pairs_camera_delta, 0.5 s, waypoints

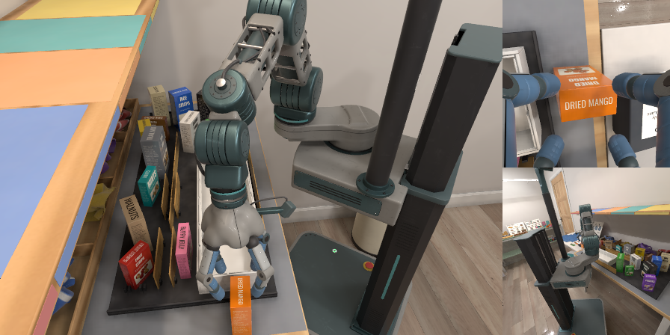R -25 200 654, 7 91 40, -69 34 -64, 74, tips 0 -46 157, 46 0 157, 0 46 157, -47 0 157. Base. Camera 704, -1 -79 -62

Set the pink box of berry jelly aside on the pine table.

position x=-9 y=-8 z=+5 rotation rx=+1.1 ry=-0.7 rz=+0.0 grip=-6 thumb thumb_x=+0 thumb_y=+5 thumb_z=+0 index index_x=-5 index_y=+0 index_z=+0 middle middle_x=+0 middle_y=-5 middle_z=+0 ring ring_x=+5 ring_y=+0 ring_z=+0 | base forward=+0 left=+0 turn_left=+0.0
